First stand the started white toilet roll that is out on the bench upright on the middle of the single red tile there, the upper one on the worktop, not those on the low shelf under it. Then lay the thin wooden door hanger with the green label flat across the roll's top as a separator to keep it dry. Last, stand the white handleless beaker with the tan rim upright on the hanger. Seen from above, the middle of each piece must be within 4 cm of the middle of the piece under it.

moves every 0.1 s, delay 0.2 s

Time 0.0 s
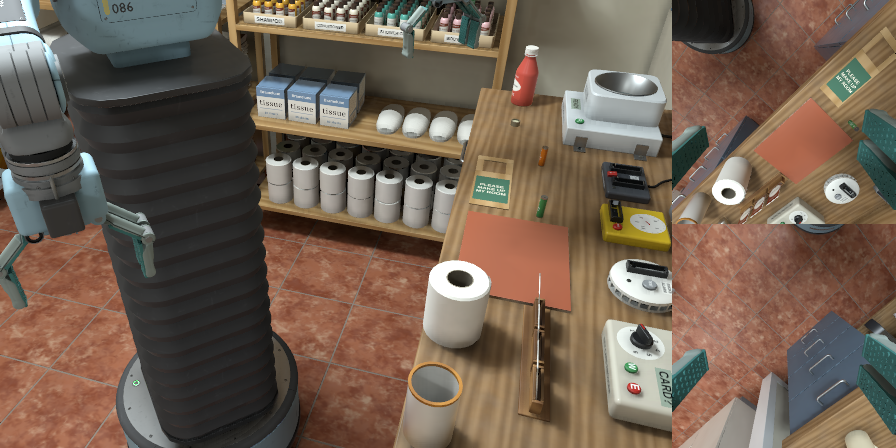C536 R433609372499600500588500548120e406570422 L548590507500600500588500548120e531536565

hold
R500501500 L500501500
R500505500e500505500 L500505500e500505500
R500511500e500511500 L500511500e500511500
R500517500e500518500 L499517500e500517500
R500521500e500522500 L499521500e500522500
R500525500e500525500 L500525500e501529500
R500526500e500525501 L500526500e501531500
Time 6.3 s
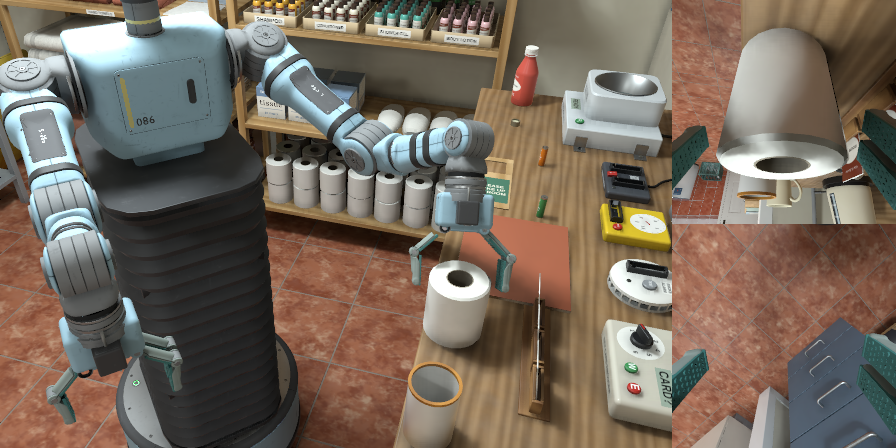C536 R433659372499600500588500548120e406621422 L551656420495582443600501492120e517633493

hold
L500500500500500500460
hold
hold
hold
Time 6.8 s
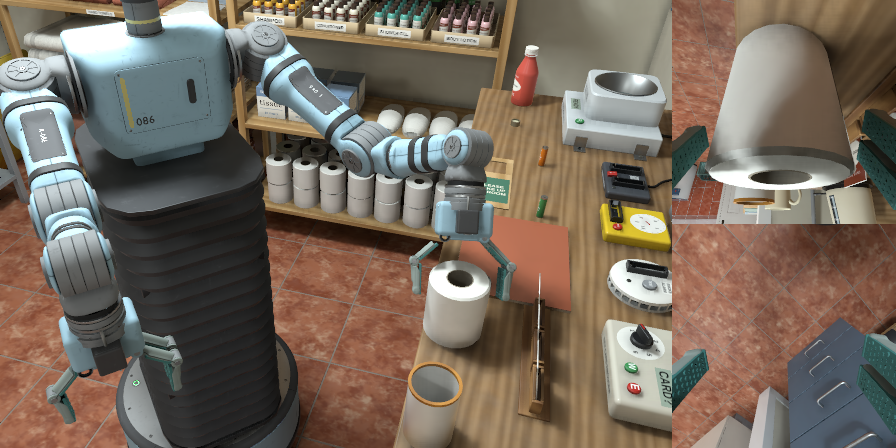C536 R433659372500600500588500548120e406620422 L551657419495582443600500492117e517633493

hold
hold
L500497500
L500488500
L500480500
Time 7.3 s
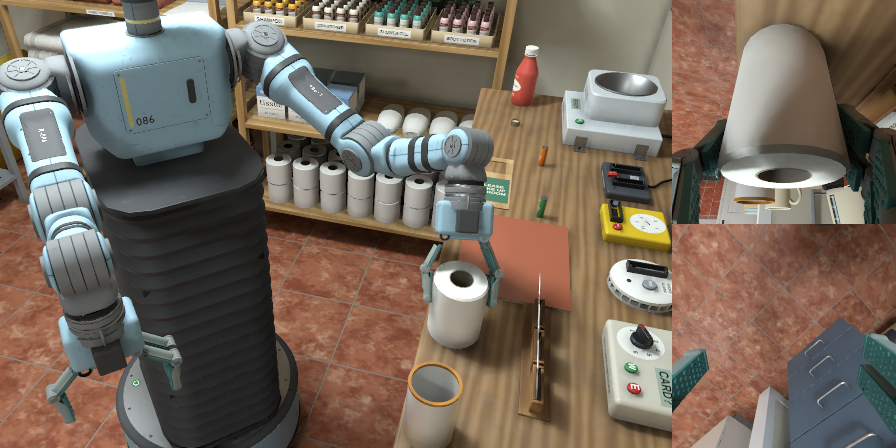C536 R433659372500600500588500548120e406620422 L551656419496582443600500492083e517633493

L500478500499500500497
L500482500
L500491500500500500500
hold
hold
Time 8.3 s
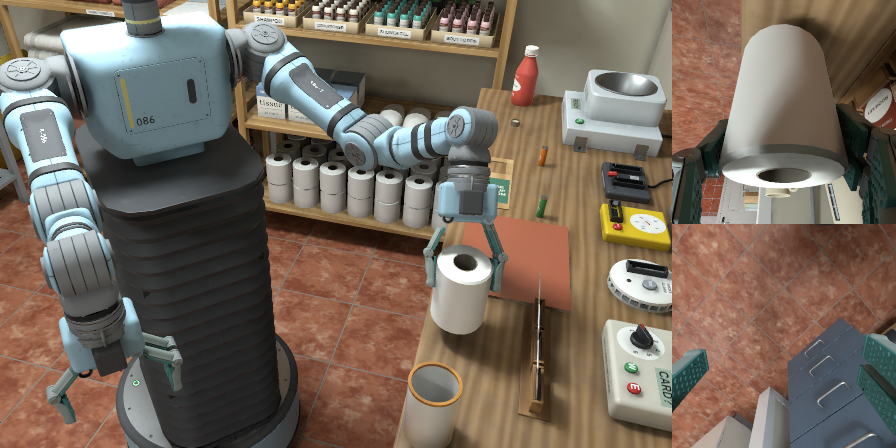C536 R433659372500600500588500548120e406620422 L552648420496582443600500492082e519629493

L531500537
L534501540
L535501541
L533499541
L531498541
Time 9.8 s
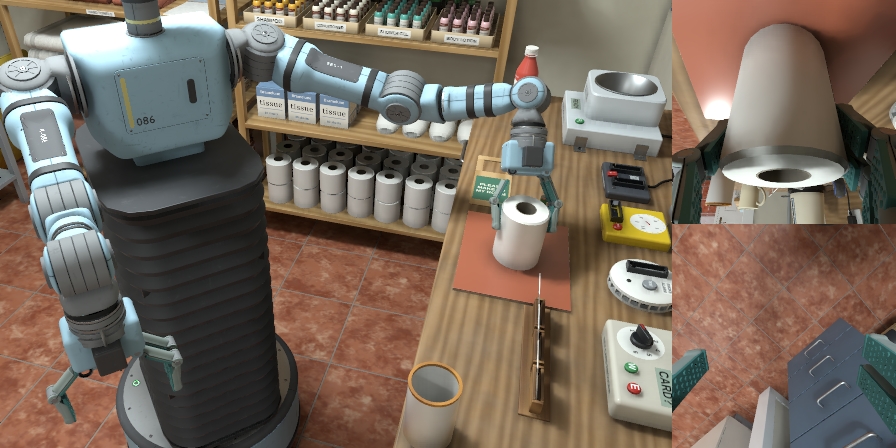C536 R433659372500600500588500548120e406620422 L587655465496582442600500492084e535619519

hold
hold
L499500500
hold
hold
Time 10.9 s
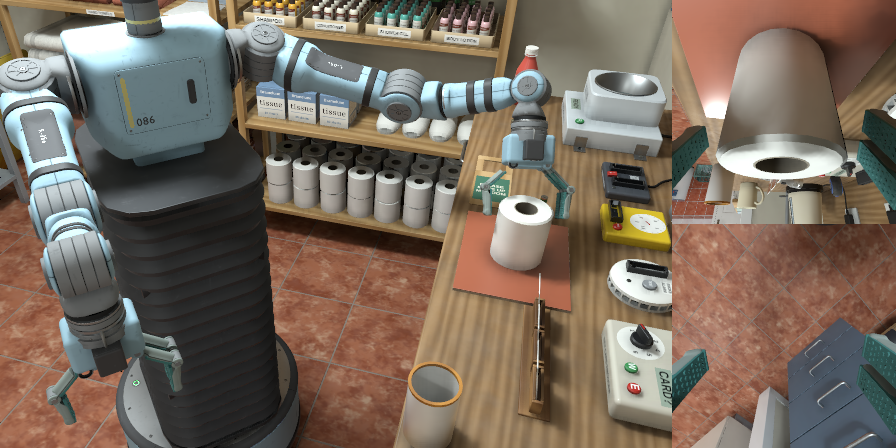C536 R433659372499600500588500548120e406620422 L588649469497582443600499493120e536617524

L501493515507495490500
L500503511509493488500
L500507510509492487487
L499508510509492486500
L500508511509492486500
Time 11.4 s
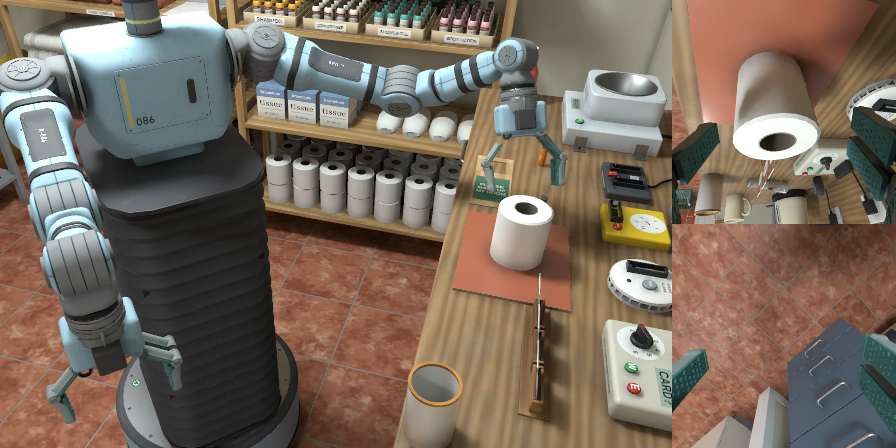C536 R433659372499600500588500548120e406620422 L588642478517587453598483502105e535623535

L500507511509492487500
L501508513510492486487
L501508515510492486500
L501507517510491486500
L501507519509491485500
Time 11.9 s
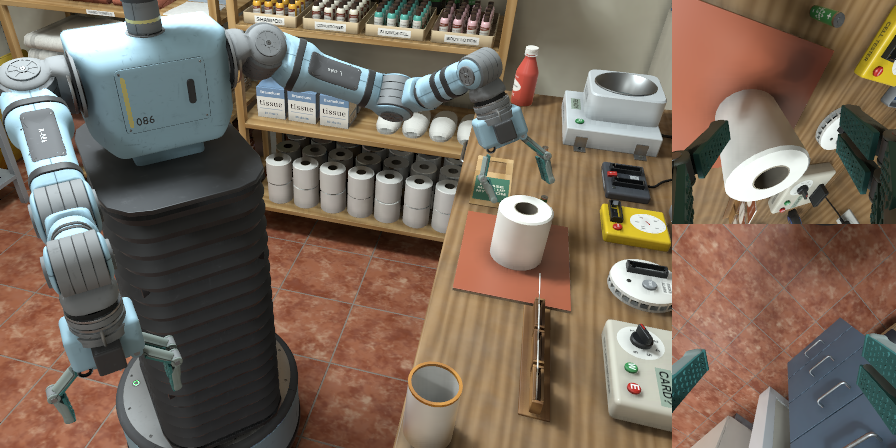C536 R433659372499600500588500548120e406620422 L588647484546585474589456512081e533629542

L501508522509491485488
L501508524509492485500
L502508526510492485500
L503508529509492485500
L504508532509491484491
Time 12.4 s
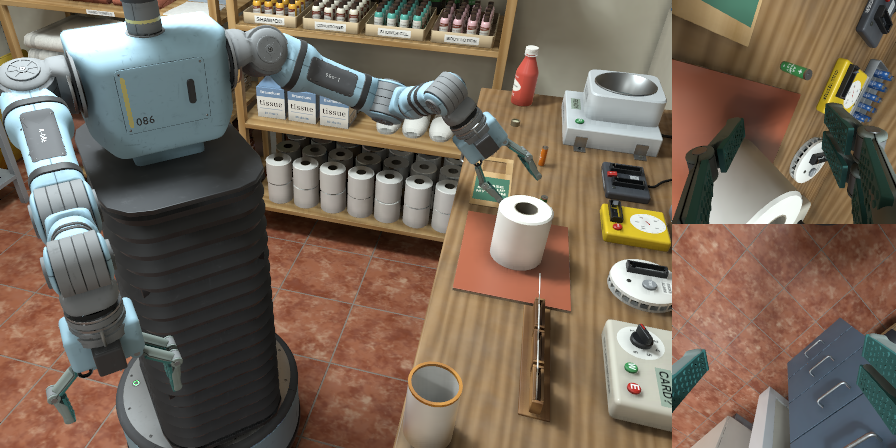C536 R433659372500600500588500548120e406620422 L589651495570571496571431515069e529635549

L504508535509491484500
L503508535508492485500
L502507530507494488500
L501505524506495491500
L500502514504496495500
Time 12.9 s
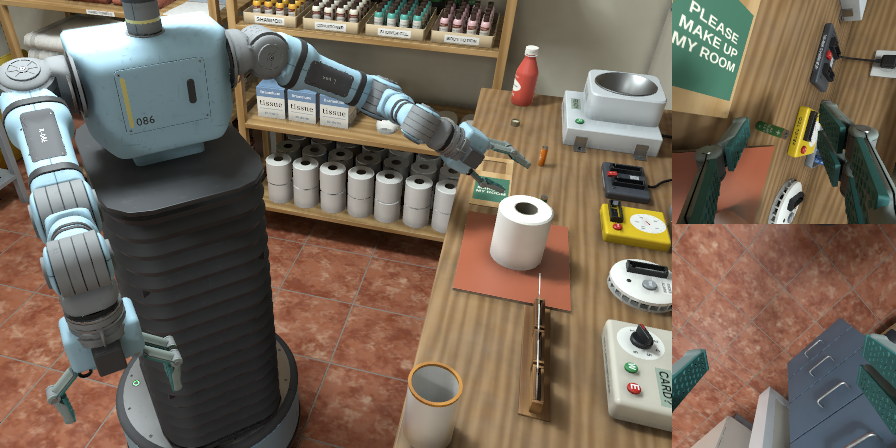C536 R433659372500600500588500548120e406620422 L590655511586548515547413512060e526635561

hold
hold
L500500500500500500500
hold
hold
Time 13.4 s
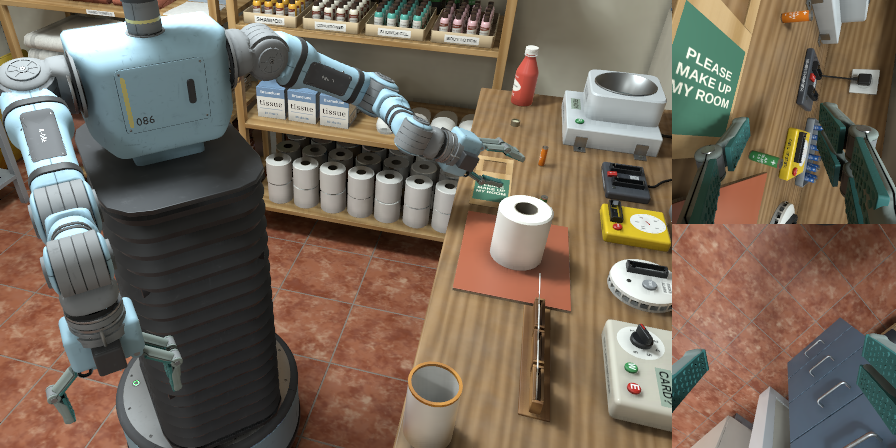C536 R433659372499600500588500548120e406620422 L590656516588542521541409510060e525636562

L499509501
L498518500
L498521499
L497519500
L489513503
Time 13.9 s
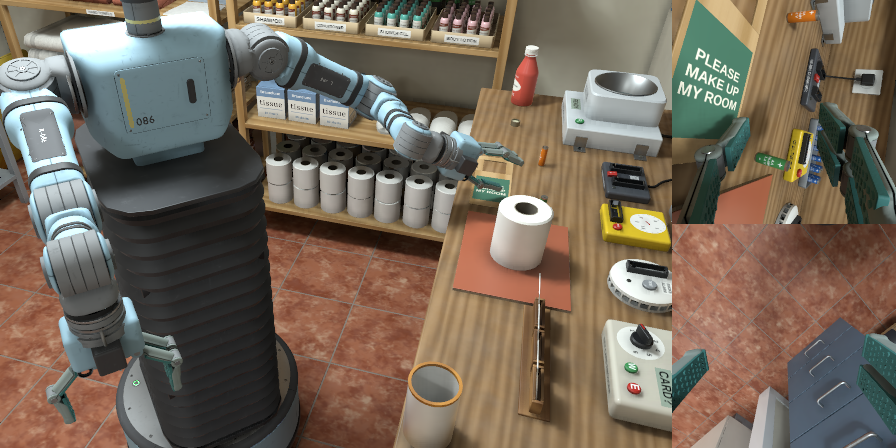C536 R433659372500600500588500548120e406620422 L590660516588542521541409510060e522641561

L480505506
L475502508
L476500509
L477500508
L479500507
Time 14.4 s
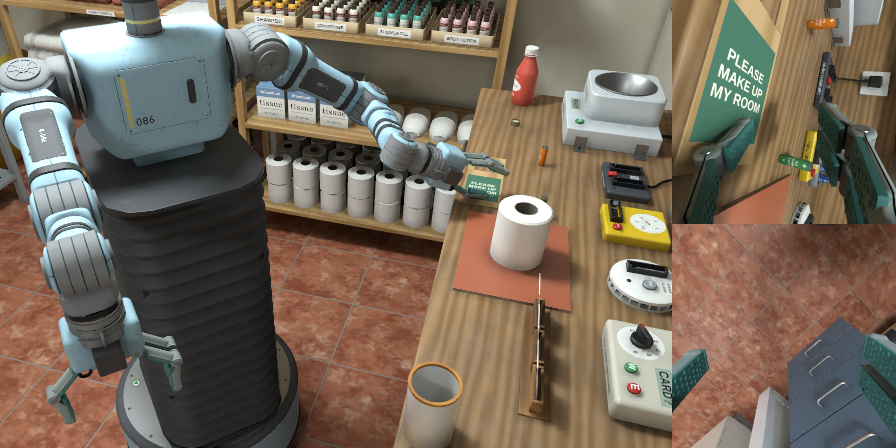C536 R433659372500600500588500548120e406620422 L582665518589541520540409510059e519641566

L487500505
hold
hold
hold
L493492502501502496500
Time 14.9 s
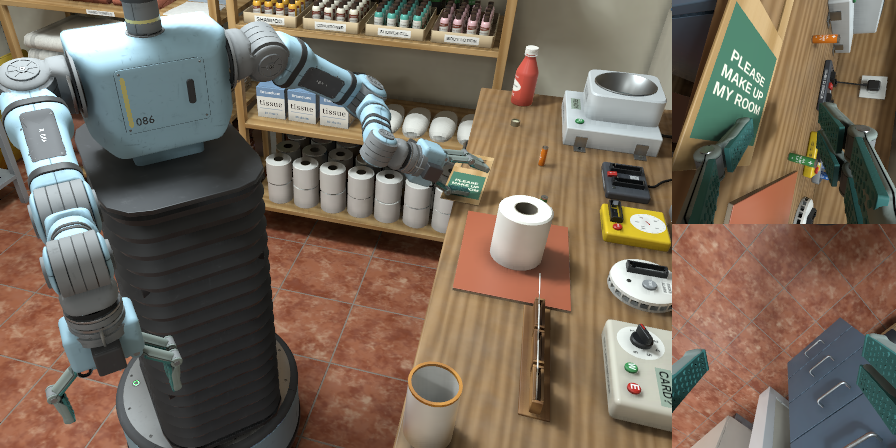C536 R433659372500600500588500548120e406620422 L574665520589542520541409510059e519640568

L484485504501505492487
L471487506501508488500
L461494508501510487500
L460504508500510485500
L466514507500510483500
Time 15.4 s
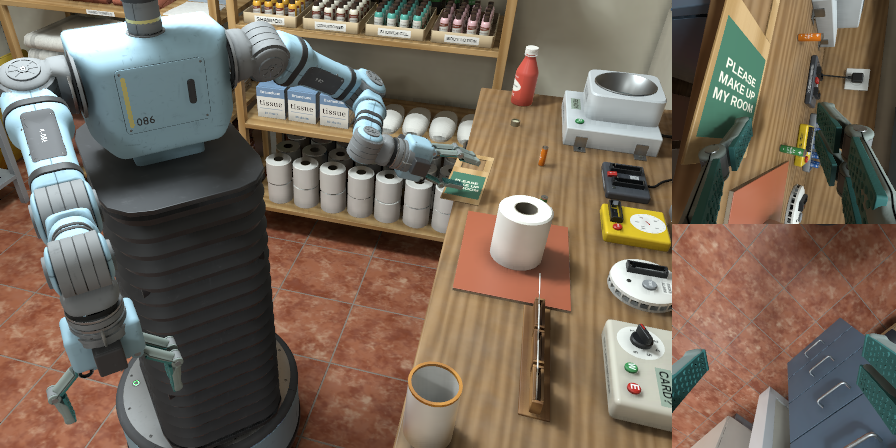C536 R433659372499600500588500548120e406620422 L566660521594530513530405505047e512641575

L478527504501509483500
L488535501502509484500
L501531497501509489500
L511521494501508494493
L519510494500507498500
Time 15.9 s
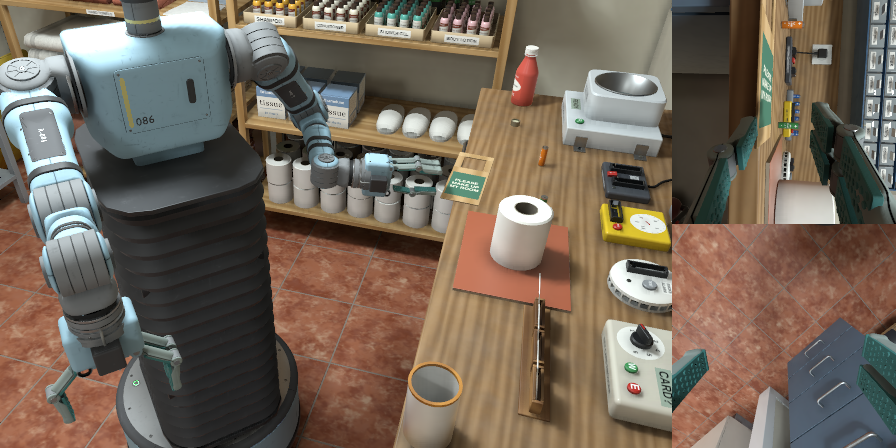C536 R433659372500600500588500548120e406620422 L553672523600503497503400500047e481657581

L520503495500505500500
L513500497500503501500
hold
hold
L499500500500500500460
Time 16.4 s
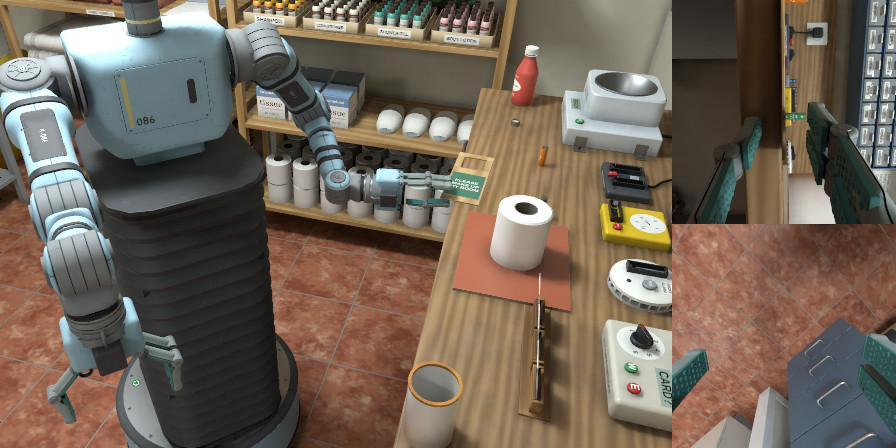C536 R433659372499600500588500548120e406621422 L561675521599499489499400500040e487655581

hold
hold
hold
hold
hold
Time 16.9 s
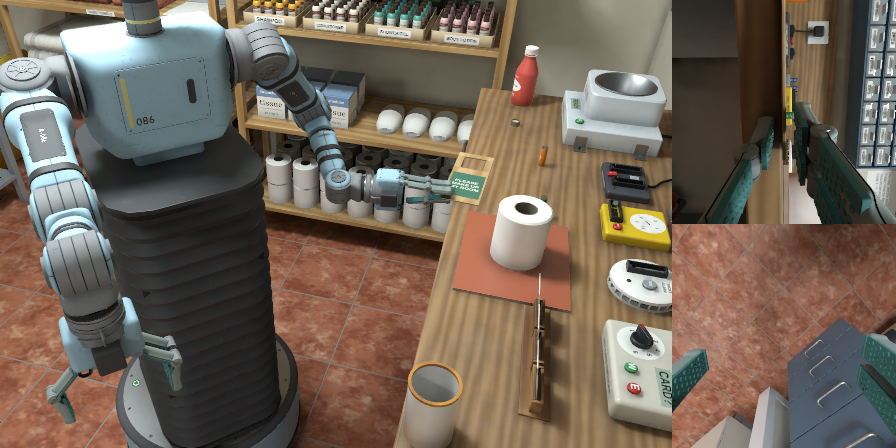C536 R433659372499600500588500548120e406620422 L561675521599499489499400500002e487655581

L500498500
L501490500
L501481500
L500479500500500500500
L499482500
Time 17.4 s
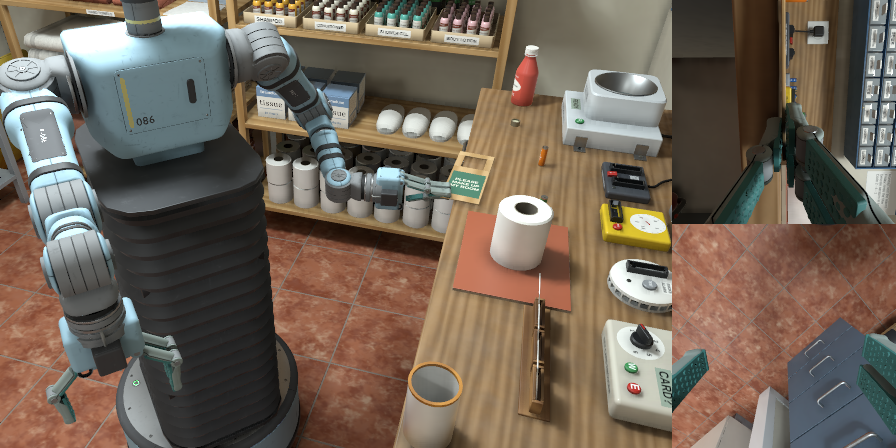C536 R433659372499600500588500548120e406620422 L561673521599500488500400500002e491652583

L500488500
hold
hold
hold
L498490489500504500500
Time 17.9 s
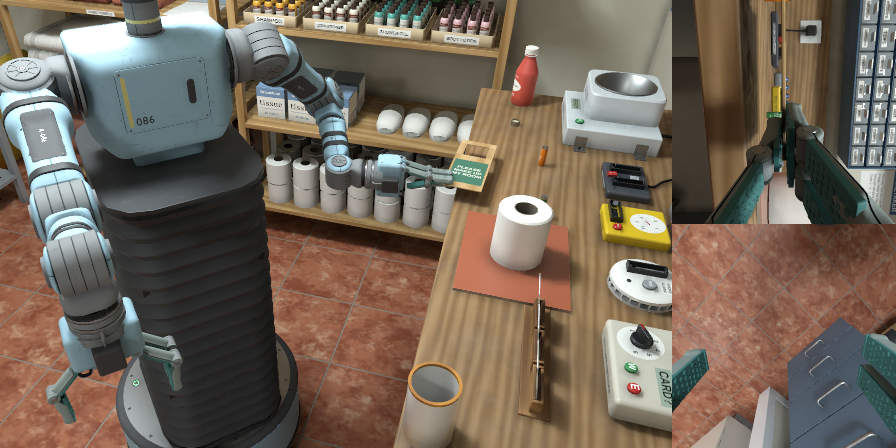C536 R433659372499600500588500548120e406620422 L561667521599500488500400500002e494648584

L496480477500508500500
L494472466500512500500
L492467458500516499500
L493466455500517499500
L496467453500518499500
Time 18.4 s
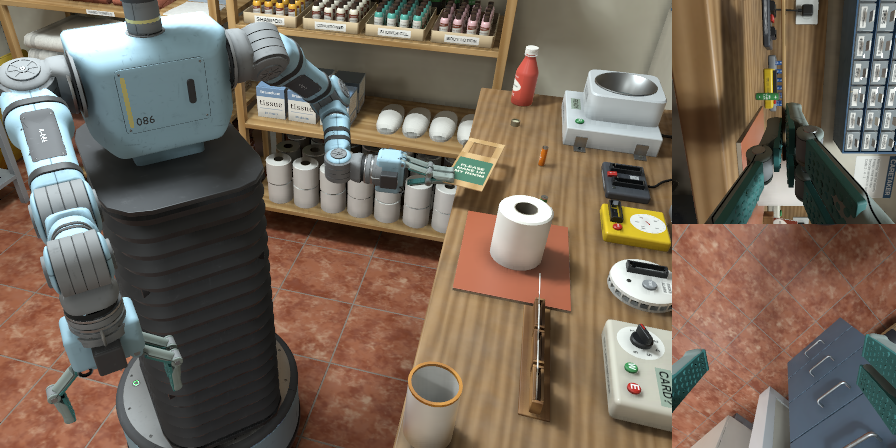C536 R433659372499600500588500548120e406620422 L560658510597501476501400500002e502645582

L499471450500518499500
L500475447500519499500
L503480446500520500500
L507486445500520500500
L509493450500519500500
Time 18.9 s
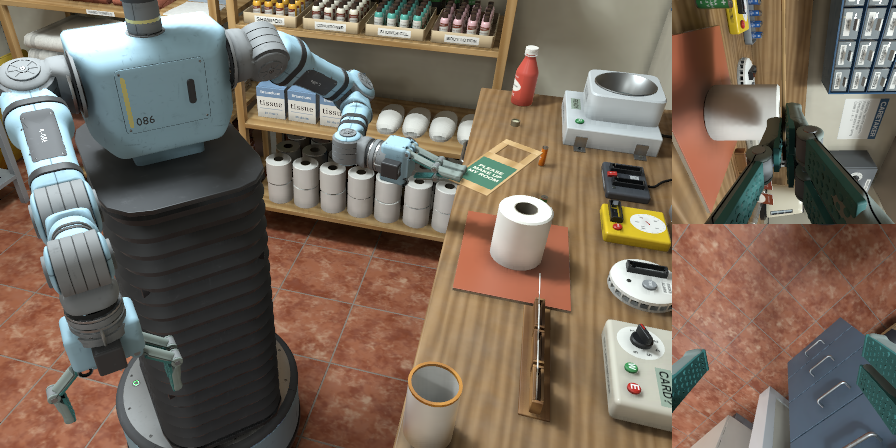C536 R433659372499600500588501548120e406621422 L560643484585500447500400500002e515640573

L508500459500516500500
L504510476500510500500
L501518491500505500500
L499515499
L500508501500501501529
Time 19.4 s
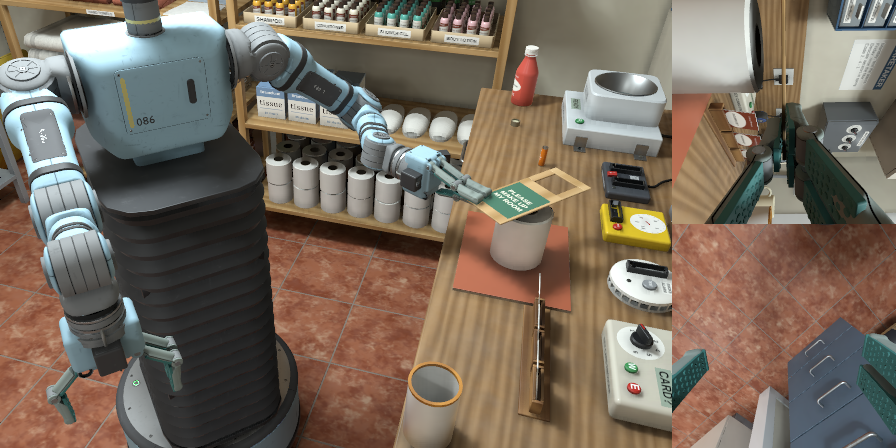C536 R433659372499600500588501548120e406621422 L564643464570499428499400501002e514648564

L500504501
hold
hold
hold
hold
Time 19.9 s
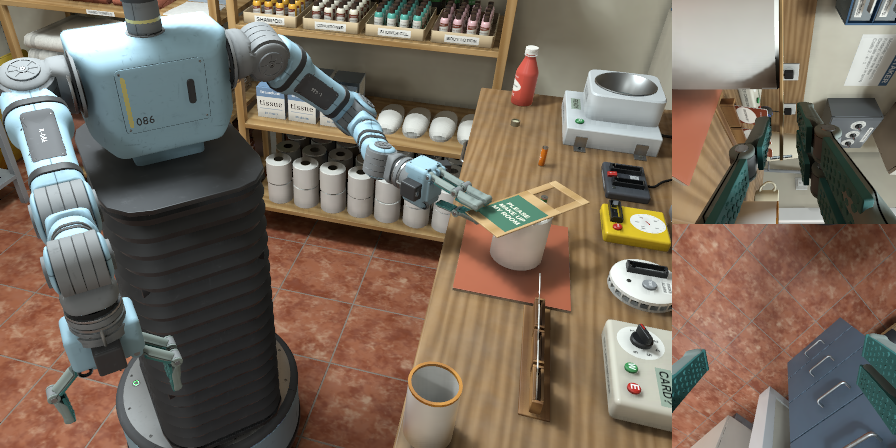C536 R433659372499600500588500548120e406620422 L564646464568500427500400501035e513649565

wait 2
L489500510
L479500518500500501510
L475499513499500504500
L479499500497499508500
L484500484496498513500
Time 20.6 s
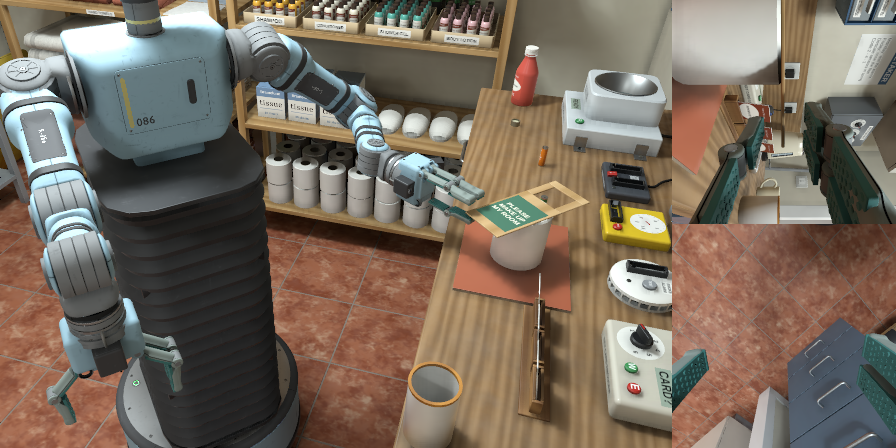C536 R433659372499600500588500548120e406620422 L558646469568501427501400500037e513645570

L486500470495498516513
L486499464494499518500
L486498464494500519500
L486499466494500519500
L486500465494500519512
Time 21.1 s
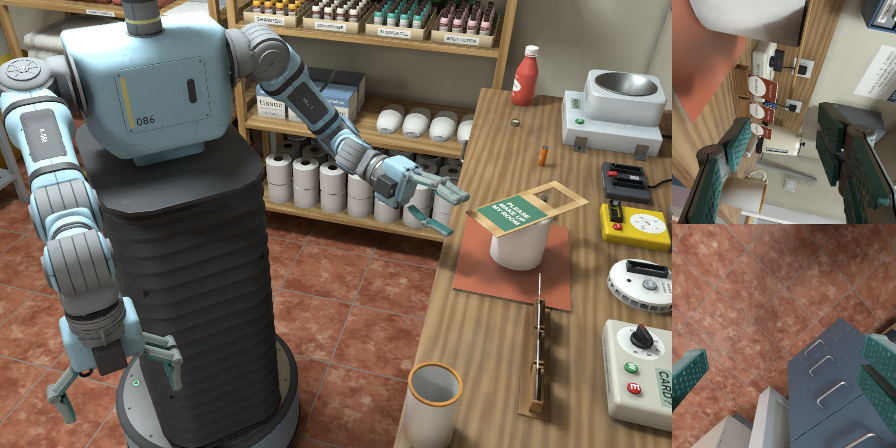C536 R433659372499600500588500548120e406621422 L550646457570512429527404510058e500665548

L486501465494500519500
L486500464494500519500
L486500466495500519500
L486500467495499519512
L486500467494499520500
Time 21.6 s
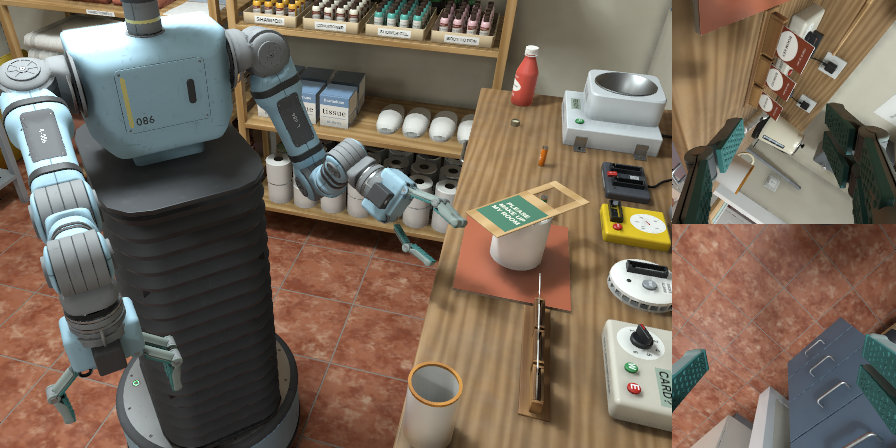C536 R433659372499600500588500548120e406621422 L544646438565526428556420521070e490669520

L487499467494499519500
L487499467494499519500
L487499466494499520513
L487499467494499519500
L487499467494499519500
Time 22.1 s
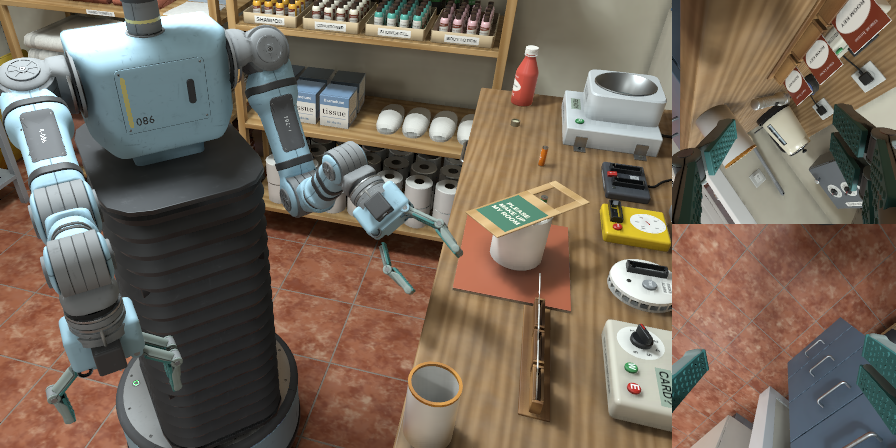C536 R433659372499600500588500548120e406621422 L538646420555539426579446530084e485663500

L487500465494499519500
L487499464494499519510
L487499465494499519500
L487499467494499518500
L489499473495499515500
